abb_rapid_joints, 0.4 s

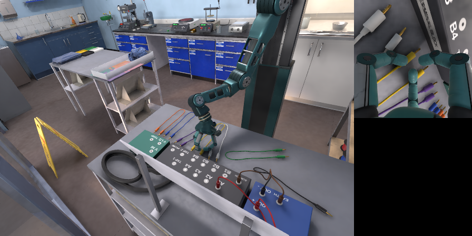R joints 25 20 72 33 -100 25, 541 -110 836, 53 2 -85, 48 -83 28, 24, tips 0 -20 136, 18 10 136, -17 10 136. Torso joints 751. Base. Camera 1043 224 1503, -59 -54 -60, -59 79 -12
MoveAbsJ [24.9,19.8,72.4,33.4,-100.2,25.4], vmax, fine, tool0;
g_MoveTo 23.5;
Set_thumb [0.0,-19.8,136.1];
Set_index [17.5,10.1,136.1];
Set_middle [-17.4,10.1,136.0];
Set_torso [751.0];
Set_base [0.0,0.0,0.0];

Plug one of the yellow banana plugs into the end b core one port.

MoveAbsJ [24.1,19.0,72.1,33.2,-98.5,25.5], vmax, fine, tool0;
g_MoveTo 23.9;
Set_thumb [0.0,-20.5,135.8];
Set_index [17.8,10.0,135.8];
Set_middle [-17.7,10.1,136.2];
Set_base [-0.1,0.0,0.0];
